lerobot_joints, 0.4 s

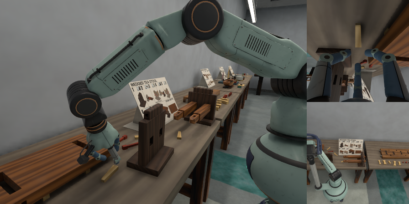R joints -42 57 69 -31 67 78, 472 312 70, 10 -45 -89, 94 -26 23, 40, tips 0 -28 147, 24 14 146, -24 14 147. Torso joints 286. Base. Camera 82 691 399, 51 -83 -25, -85 -53 4
{"j1.pos": -41.9, "j2.pos": 56.9, "j3.pos": 68.9, "j4.pos": -31.0, "j5.pos": 67.0, "j6.pos": 77.6, "grip.pos": 28, "thumb_x.pos": 0.0, "thumb_y.pos": -27.8, "thumb_z.pos": 147.0, "index_x.pos": 24.3, "index_y.pos": 13.9, "index_z.pos": 146.5, "middle_x.pos": -24.0, "middle_y.pos": 13.8, "middle_z.pos": 146.9, "t1.pos": 285.7, "forward.pos": 0.0, "left.pos": 0.0, "turn_left.pos": 0.0}

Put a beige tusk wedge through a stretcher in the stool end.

{"j1.pos": -42.4, "j2.pos": 59.4, "j3.pos": 67.4, "j4.pos": -31.6, "j5.pos": 66.6, "j6.pos": 77.6, "grip.pos": 28, "thumb_x.pos": 0.0, "thumb_y.pos": -27.7, "thumb_z.pos": 147.0, "index_x.pos": 24.5, "index_y.pos": 14.5, "index_z.pos": 146.7, "middle_x.pos": -23.8, "middle_y.pos": 13.7, "middle_z.pos": 147.0, "t1.pos": 285.8, "forward.pos": 0.1, "left.pos": 0.1, "turn_left.pos": 0.0}
